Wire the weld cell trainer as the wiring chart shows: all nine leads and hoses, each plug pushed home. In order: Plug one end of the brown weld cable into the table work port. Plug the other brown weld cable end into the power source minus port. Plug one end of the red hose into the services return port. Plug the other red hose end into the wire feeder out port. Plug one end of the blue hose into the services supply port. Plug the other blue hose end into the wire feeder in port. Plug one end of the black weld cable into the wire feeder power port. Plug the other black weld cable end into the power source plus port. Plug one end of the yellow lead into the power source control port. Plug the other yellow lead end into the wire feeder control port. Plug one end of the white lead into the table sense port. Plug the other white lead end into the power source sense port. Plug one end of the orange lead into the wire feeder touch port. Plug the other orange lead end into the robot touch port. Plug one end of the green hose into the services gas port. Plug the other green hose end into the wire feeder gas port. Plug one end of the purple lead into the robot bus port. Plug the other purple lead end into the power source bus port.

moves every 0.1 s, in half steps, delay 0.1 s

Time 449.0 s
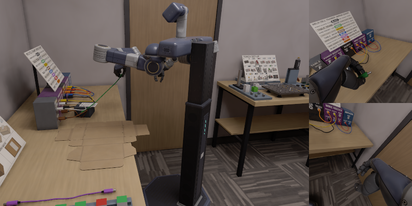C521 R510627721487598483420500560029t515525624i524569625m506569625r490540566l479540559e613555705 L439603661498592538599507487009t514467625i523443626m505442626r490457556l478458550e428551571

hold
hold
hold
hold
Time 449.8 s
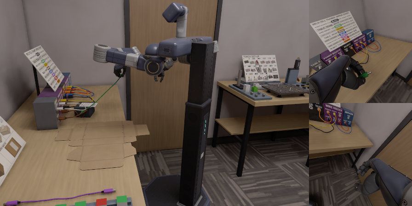C521 R510627721487598483420500560029t515525624i524569625m506569625r490540566l479540559e613555705 L439603661498592538599507487009t514467625i523443626m505442626r490457556l478458550e428551571

hold
hold
hold
hold
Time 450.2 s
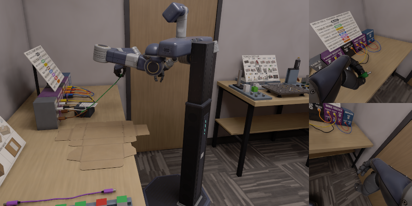C521 R510627721487598483420500560029t515525624i524569625m506569625r490540566l479540559e613555705 L439603661498592538599507487009t514467625i523443625m506442626r490457556l478458550e428551571

hold
L501498497500494500500
L503500497500486500500
L505502497500480500500
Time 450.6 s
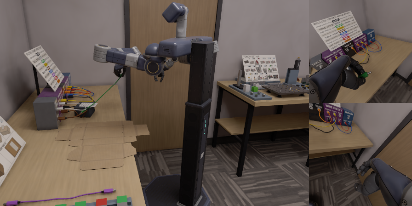C521 R510627721487598483420500560029t515525624i524569625m506569625r490540566l479540559e613555705 L439603661497592538599507491009t515467625i523443625m506443625r490457556l478458550e428551572

L503504497498476501500e504498538
L502504495498474501500t503478492i499512496
L504504494498472501500
L504506494499472498500e510498541
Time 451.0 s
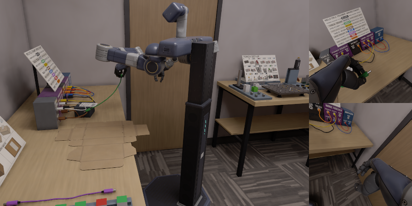C521 R510627721487598483420500560029t515525624i524569625m506569625r490540566l479540559e612555705 L439604661490593536599508509009t516467625i524443625m506443625r490457556l478458550e428551579

L502506495499472498500
L502504495498472501500
L505504496498472501500t502478492e515492542
L503504497498472501500e517478536
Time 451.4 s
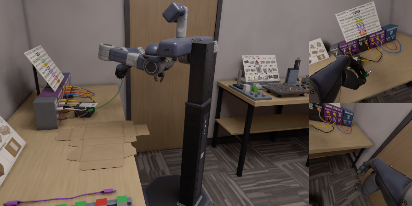C521 R510627721487598483420500560029t515525624i524569625m506569625r490540566l479540559e612555705 L439606660483593532595507530009t516468625i524443625m506443625r490457556l478458550e430552588

L502504495499472498500e517478532
L502504495499472498500e519476531
L502504495497472499500e521474532
L502504495498474501500e520480530
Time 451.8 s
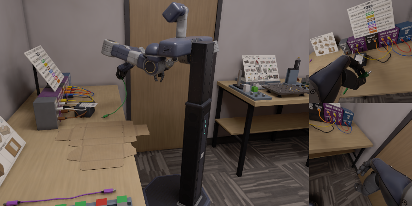C521 R510627721487598483420500560029t515525624i524569625m506569625r490540566l479540559e612555705 L439607660477593527587507549009t515468625i524443625m506443625r490457556l478458550e434547595

L503504497500476500500
L503502497499480498500t502478492m500509495e511496519
L502502495499484498500
Le506494508
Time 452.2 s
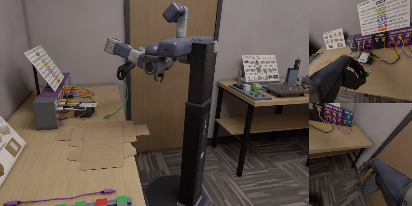C521 R510627721487598483420500560029t515525624i524569625m506569625r490540566l479540559e612555705 L439608659473594522577507563009t515468625i524443625m507443625r490457556l478458550e438545601

hold
hold
L501500497500500500500
hold
B504499499
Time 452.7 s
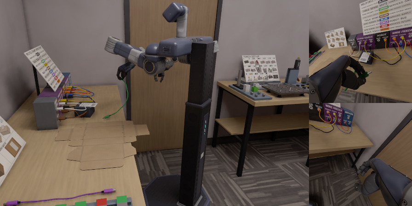C521 R510627721487598483420500560029t515525624i524569625m506569625r490540566l479540559e612555705 L440608659473594521576507565009t515468625i524443625m507443625r490457556l478458550e439544602

B510497496
B517494494
B524492491
B531490489
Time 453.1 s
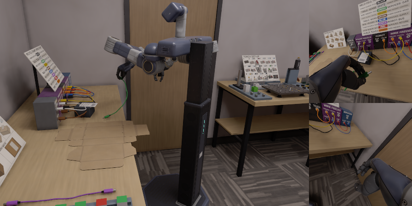C521 R509627724487598483421500561029t515525624i524569625m506569625r490540566l479540559e611555708 L438608663473594522576507564009t515467625i524444625m507443625r490457556l478458550e436544607

B537488487
B542486485
B546484483
B550483481
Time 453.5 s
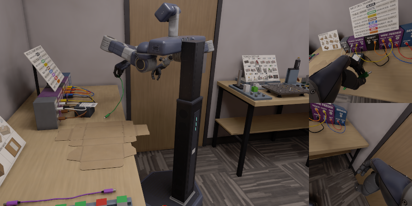C521 R503627739486598484423500564029t515525624i524569625m506569625r490540566l479540559e604555718 L430608681474594523579507561009t515467625i524444625m507443625r490457556l478458550e426544624

B554482480
B557481480
B558481479
B558480479
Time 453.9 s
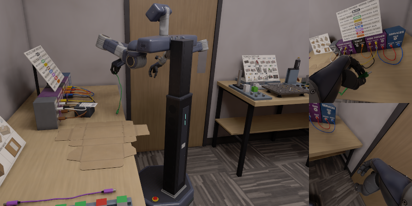C521 R496627760486598484427500568029t515525624i524569625m506569625r490540566l479540559e596555734 L419608707475594524582507556009t515467625i524444625m507443625r490457556l478458550e412544650

B558480479
B557481479
B555482480
B552482481
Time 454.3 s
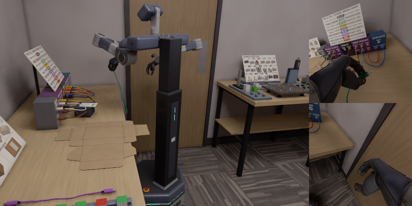C521 R489627785485598485432500573029t515525624i524569625m506569625r490540566l479540559e588555751 L409608736477594526586507551009t515467625i524444625m507443625r490457556l478458550e399544680

B548483482
B544485484
B539487486
B533489488
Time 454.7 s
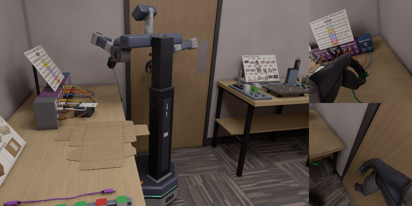C521 R485627806484598486436500577029t515525624i524569625m506569625r490540566l479540559e582555767 L403609762478594527588507546009t515467625i524444625m507443625r490457556l478458550e389544706

B527492490
B521494492
B514496495
B506498498
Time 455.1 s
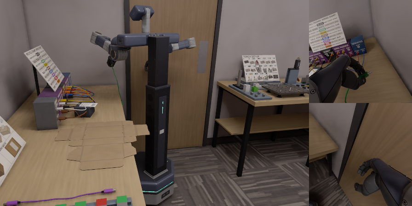C521 R483627818483598487438500579029t515525624i524569625m506569625r490540566l479540559e579555775 L400608776479594528590507543009t515467625i524444625m507443625r490457556l478458550e384544721

hold
hold
hold
hold
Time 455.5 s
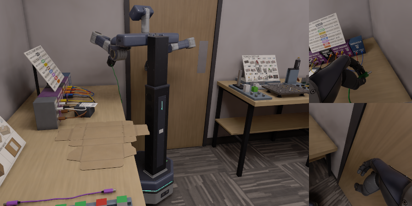C521 R483627818483598487439500579029t515525624i524569625m506569625r490540566l479540559e578555776 L400608777479594528590507543009t515467625i524444625m507443625r490457556l478458550e383544723

hold
hold
Lm498509496
hold
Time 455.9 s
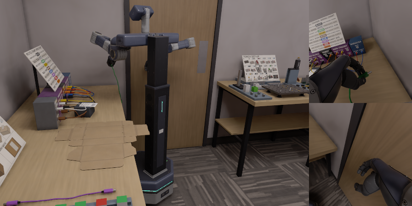C521 R483627819483598487438500579029t515525624i524569625m506569625r490540566l479540559e578555777 L399609778479594528590507543009t515467625i524444625m507443625r490457556l478458550e383544723

hold
hold
hold
hold
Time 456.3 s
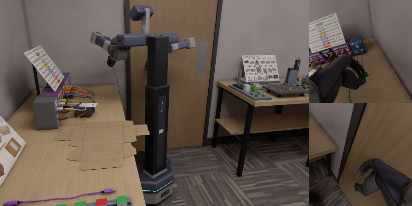C521 R483627819483598487439500579029t515525624i524569625m506569625r490540566l479540559e578555777 L399608778479594528590507543009t515467625i524443625m506443625r490457556l478458550e383544723

hold
hold
hold
hold
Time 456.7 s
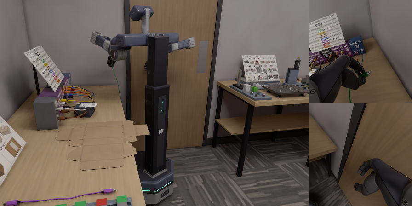C521 R483627819483598487439500579029t515525624i524569625m506569625r490540566l479540559e578555777 L399608778479594528590507543009t515467625i524443625m506443625r490457556l478458550e383544723

hold
hold
L500498497
L506492498502500499500
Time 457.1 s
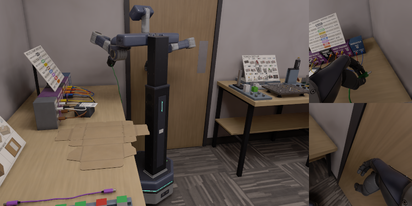C521 R483627819483598487439500579029t515525624i524569625m506569625r490540566l479540559e578555777 L399608778479594528590507543009t515467625i524443625m506443625r490457556l478458550e383544723

L513486500503502495500
L517478499506502492500
L517470499508502491500
L513462497508502488500
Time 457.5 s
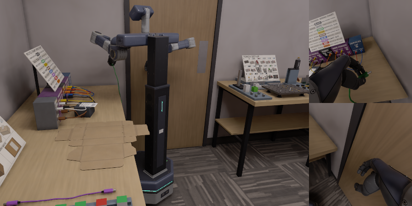C521 R483627819483598487439500579029t515525624i524569625m506569625r490540566l479540559e578555777 L402606778482594530591503542009t515467625i524443625m506443625r490457556l478458550e383543722

L509456495510502487500
L505450493510502484500e484476469
L501446492511502483500
L498444491511502483500e475494464
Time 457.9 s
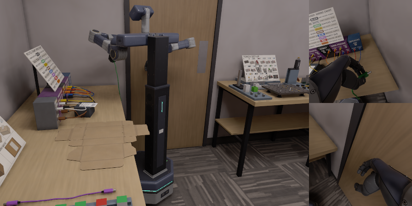C521 R483627819483598487439500579029t515525624i524569625m506569625r490540566l479540559e578555777 L405596778492592537591491541009t514467625i524444625m506442626r490457556l478458550e380539717

L498446491511502483500e476504468
L494452490510502484500e476508468
L489456483508502485500e476506465
L481468471507500489500
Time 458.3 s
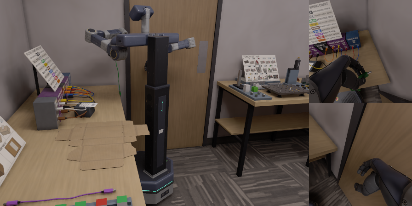C521 R483627819483598487438500579029t515525624i524569625m506569625r490540566l479540559e578555777 L404585777505589545589476538009t514467625i524444625m506442626r490457556l478458550e375538709

L474480462505500493500
L464490454e470520452
L459498448e469526448
L458502447e469530445
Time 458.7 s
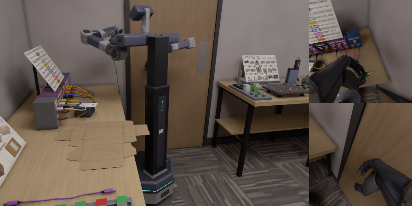C521 R483627819483598487439500579029t515525624i524569625m506569625r490540566l479540559e578555777 L399579770510587548588469537009t514467625i524444625m506442626r490457556l478458550e369541699

L455502446
L457502445
L457502445e481532440
L459502448e484532440
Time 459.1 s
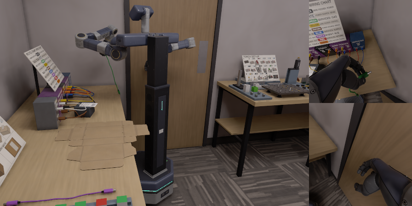C521 R483627819483598487439500579029t515525624i524569625m506569625r490540566l479540559e578555777 L389580759510587548588469537009t514467625i524444625m506442626r490457556l478458550e363546686

L463502453
L469500460e494524458
L477500470
L489500483
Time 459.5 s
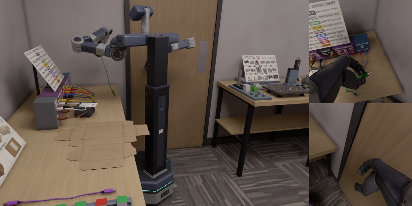C521 R483627819483598487438500579029t515525624i524569625m506569625r490540566l479540559e578555777 L381580749510587548588469537009t514467625i524444625m506442626r490457556l478458550e361553674

hold
hold
hold
hold
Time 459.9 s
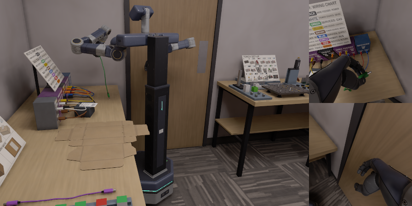C521 R483627819483598487439500579029t515525624i524569625m506569625r490540566l479540559e578555777 L379581747510587548588469537009t514467625i524444625m506442626r490457556l478458550e360554671

hold
hold
L488506510e502492499
L477512525499498498500e501490504
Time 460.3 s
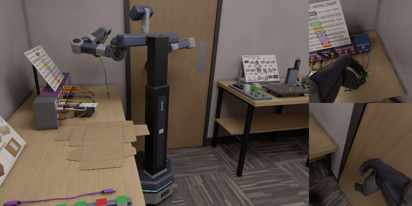C521 R483627819483598487439500579029t515525624i524569625m506569625r490540566l479540559e578555777 L379581747510587548588469537009t514467625i524444625m506442626r490457556l478458550e360554671

L464516538e502490512
L456520547497498500500e502490522
L451526551497498500500e503488526
L450532552496496498500e504486530
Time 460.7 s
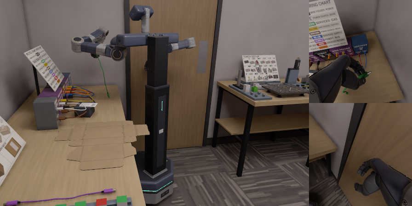C521 R483627819483598487439500579029t515525624i524569625m506569625r490540566l479540559e578555777 L372585755510588547587469538009t514467625i524444625m506442626r490457556l478458550e361551674

L450538550496494498500e504496536
L451546544496492498500e502512540
L452554540495490497500e501524541
L454558536493488495500e502530546
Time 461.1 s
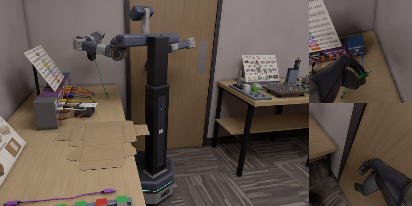C521 R483627819483598487439500579029t515525624i524569625m506569625r490540566l479540559e578555777 L361593767510589544585469543009t514467625i524444625m506442626r490457556l478458550e361551681

L458562530491486495500e504530546
L461564525491486495500t503478492i497512495e506530542
L466566513492484494500e505534535
L473568502492480491500e506530529
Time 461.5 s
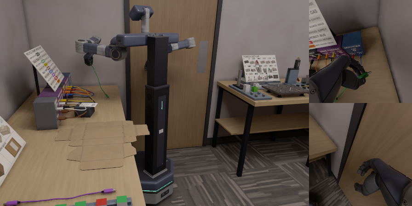C521 R483627819483598487439500579029t515525624i524569625m506569625r490540566l479540559e578555777 L351607774510592539579469553009t514467625i524443625m506442626r490457556l478458550e362557691

L477568491491478489500
L483566483493476488500
L488560476495472488500
L493550472497470490500
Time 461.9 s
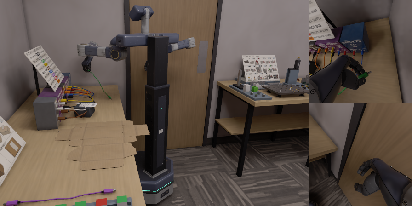C521 R483627819483598487439500579029t515525624i524569625m506569625r490540566l479540559e578555776 L346623773512593534566467567009t514467625i523443625m506442626r490457556l478458550e363565696

L496538467498466491500
L500528463501462492500
L503522461502460493500e495514475
L505518459503460495500
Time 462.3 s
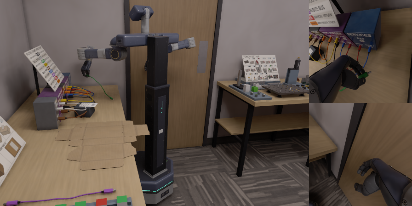C521 R483627819483598487439500579029t515525624i524569625m506569625r490540566l479540559e578555776 L344632767509593536544463582009t514467625i523443625m506442626r490457556l478458550e363571694

L505516459503460495500
L505518459503458495500
L505516462505460496500
L505516465503466497500
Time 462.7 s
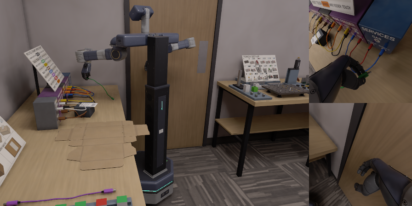C521 R483627819483598487439500579029t515525624i524569625m506569625r490540566l479540559e578555777 L345636758501592540515460591009t514467625i523444625m506442626r490457556l478458550e362575687

L504512473502474496500e502526480
L503508482502482496500e505534488
L501504489502488499500e508536494
L501500492e509534498
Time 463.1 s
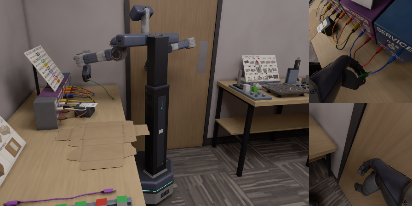C521 R483627819483598487439500579029t515525624i524569625m506569625r490540566l479540559e578555777 L345639753494591542495458591009t514467625i523444625m506442626r490457556l478458550e362582682

L502500496500498500500e506518500
hold
L500498497
L500498497
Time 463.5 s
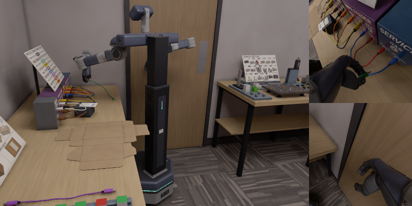C521 R483627819483598487439500579029t515525624i524569625m506569625r490540566l479540559e578555777 L345639752493591542492458590009t514467625i523444625m506442626r490457556l478458550e363586682

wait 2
L488498495501496502500
L471498490501492502500
L457498486500488500500
L447500484500486500500
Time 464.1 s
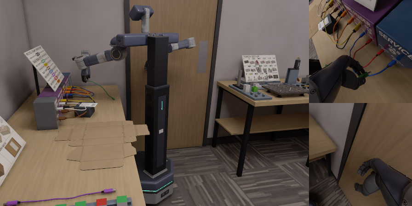C521 R483627819483598487439500579029t515525624i524569625m506569625r490540566l479540559e578555777 L342639751492590542490458590009t514467625i523444625m506442626r490457556l478458550e363586682

L443500485500484500500
L445498484500484500500
L454498486501488502500
L467498489501492502500
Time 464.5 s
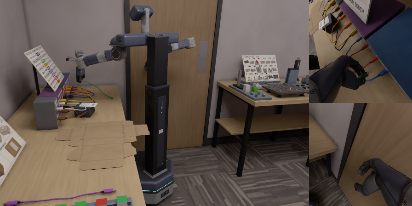C521 R483627819483598487439500579029t515525624i524569625m506569625r490540566l479540559e578555777 L330639748487591540479458588009t514467625i523444625m506442626r490457556l478458550e363584683

L482498494
L496498498498498501500
hold
hold
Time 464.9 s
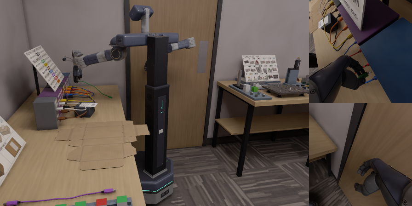C521 R483627819483598487439500579029t515525624i524569625m506569625r490540566l479540559e578555777 L325639747485591540476458587009t514467625i523444625m506442626r490457556l478458550e362583684

hold
L489500493501498502500
L477500491e498490504
L478498492
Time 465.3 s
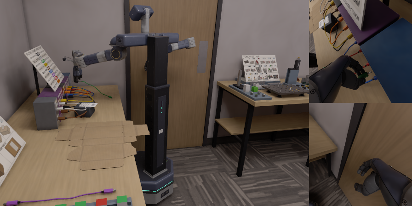C521 R483627819483598487439500579029t515525624i524569625m506569625r490540566l479540559e578555777 L324639747484591539476458587009t514467625i523444625m506442626r490457556l478458550e362583684

L488498495
L492498496
L495498497
hold
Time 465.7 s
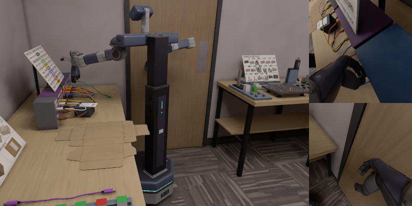C521 R483627819483598487439500579029t515525624i524569625m506569625r490540566l479540559e578555777 L320640746484591540475458587009t514467625i523443625m506442626r490457556l478458550e362582685

L497498497
hold
hold
hold
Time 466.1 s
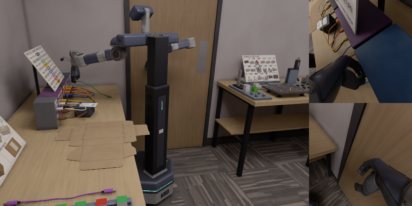C521 R483627819483598487439500579029t515525624i524569625m506569625r490540566l479540559e578555777 L320640746484590540475458587009t514467625i523443625m505442626r490457556l478458550e362582685

L495498497t504474490i498514494m500511495
L489498496t505468486i497517492m500514493
L486496496t506467485i496518492m500515493
L486494496500500503500t506467485
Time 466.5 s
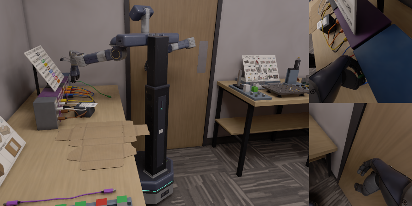C521 R483627819483598487439500579029t515525624i524569625m506569625r490540566l479540559e578555777 L319640746484591539475458587009t514467625i524444625m506442626r490457556l478458550e362581686

L487498497
L486502496
L485500494
L482498491
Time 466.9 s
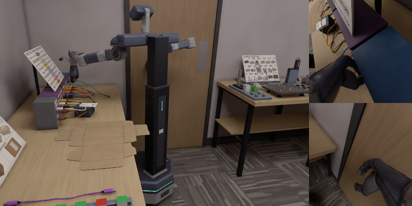C521 R483627819483598487439500579029t515525624i524569625m506569625r490540566l479540559e578555777 L317639746484591539476458587009t511466624i519443625m508442626r490457556l478458550e362581687

L481498490
L481496490
L481496493
L481498495t509467485i502517493m498516491
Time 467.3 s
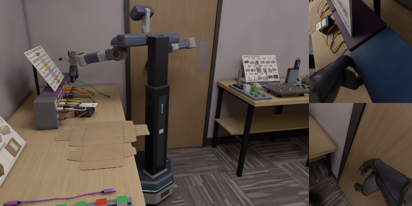C521 R484627819483598487439500579029t515525624i524569625m506569625r490540566l479540559e578555777 L317639745485591539476458587008t510466624i518443625m508442626r490457556l478458550e363581687

L482500497
L486500499
L492498496
L499498496
